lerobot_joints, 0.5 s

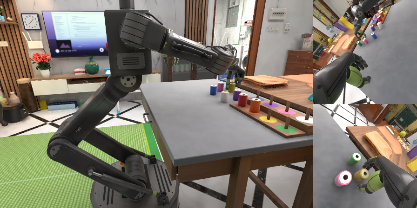R joints 69 3 -72 65 41 -66 41, 605 71 784, 0 0 -100, 94 35 0, 54, tips 15 13 125, 24 81 126, 6 81 125, -10 40 66, -21 39 60. L joints 90 112 -90 131 108 -51 -28, 305 357 885, 7 -6 -100, -76 65 -9, 30, tips 15 -25 124, 21 -69 126, 4 -69 125, -12 -69 122, -28 -72 109. Torso joints 311. Base. Camera -14 -855 1041, 16 93 -33, 98 -18 -2
{"right_j1.pos": 68.8, "right_j2.pos": 3.3, "right_j3.pos": -72.5, "right_j4.pos": 65.1, "right_j5.pos": 40.5, "right_j6.pos": -65.5, "right_j7.pos": 40.8, "right_grip.pos": 56, "right_thumb_x.pos": 14.6, "right_thumb_y.pos": 12.7, "right_thumb_z.pos": 124.9, "right_index_x.pos": 23.5, "right_index_y.pos": 81.2, "right_index_z.pos": 125.7, "right_middle_x.pos": 6.4, "right_middle_y.pos": 81.5, "right_middle_z.pos": 125.5, "right_ring_x.pos": -9.8, "right_ring_y.pos": 39.9, "right_ring_z.pos": 66.1, "right_little_x.pos": -21.0, "right_little_y.pos": 38.9, "right_little_z.pos": 59.6, "left_j1.pos": 89.6, "left_j2.pos": 112.3, "left_j3.pos": -90.2, "left_j4.pos": 131.1, "left_j5.pos": 108.2, "left_j6.pos": -51.0, "left_j7.pos": -28.4, "left_grip.pos": 31, "left_thumb_x.pos": 14.8, "left_thumb_y.pos": -24.7, "left_thumb_z.pos": 124.4, "left_index_x.pos": 21.1, "left_index_y.pos": -69.2, "left_index_z.pos": 125.6, "left_middle_x.pos": 3.9, "left_middle_y.pos": -69.3, "left_middle_z.pos": 125.5, "left_ring_x.pos": -12.5, "left_ring_y.pos": -69.4, "left_ring_z.pos": 121.8, "left_little_x.pos": -27.7, "left_little_y.pos": -71.9, "left_little_z.pos": 109.4, "t1.pos": 311.4, "forward.pos": 0.0, "left.pos": 0.0, "turn_left.pos": 0.0}

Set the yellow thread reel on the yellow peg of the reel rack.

{"right_j1.pos": 68.9, "right_j2.pos": 2.5, "right_j3.pos": -72.4, "right_j4.pos": 63.9, "right_j5.pos": 40.5, "right_j6.pos": -65.2, "right_j7.pos": 40.5, "right_grip.pos": 45, "right_thumb_x.pos": 14.7, "right_thumb_y.pos": 17.9, "right_thumb_z.pos": 124.9, "right_index_x.pos": 23.5, "right_index_y.pos": 76.1, "right_index_z.pos": 125.7, "right_middle_x.pos": 6.4, "right_middle_y.pos": 76.2, "right_middle_z.pos": 125.5, "right_ring_x.pos": -9.8, "right_ring_y.pos": 40.9, "right_ring_z.pos": 66.1, "right_little_x.pos": -21.0, "right_little_y.pos": 39.9, "right_little_z.pos": 59.5, "left_j1.pos": 89.6, "left_j2.pos": 112.3, "left_j3.pos": -90.2, "left_j4.pos": 131.1, "left_j5.pos": 108.2, "left_j6.pos": -51.0, "left_j7.pos": -28.4, "left_grip.pos": 31, "left_thumb_x.pos": 15.0, "left_thumb_y.pos": -25.1, "left_thumb_z.pos": 124.2, "left_index_x.pos": 21.1, "left_index_y.pos": -69.5, "left_index_z.pos": 125.6, "left_middle_x.pos": 3.9, "left_middle_y.pos": -68.6, "left_middle_z.pos": 125.3, "left_ring_x.pos": -12.8, "left_ring_y.pos": -68.9, "left_ring_z.pos": 121.7, "left_little_x.pos": -27.7, "left_little_y.pos": -72.1, "left_little_z.pos": 109.4, "t1.pos": 311.4, "forward.pos": 0.1, "left.pos": 0.0, "turn_left.pos": 0.0}
